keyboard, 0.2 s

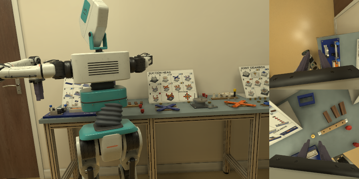R -203 303 1557, 0 100 0, 82 0 -58, 38. L -672 266 1307, 0 100 0, 2 0 100, 38. Base. Camera 434, -1 18 98, 100 5 0

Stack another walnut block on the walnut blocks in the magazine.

R> d20 f5 w10 q7
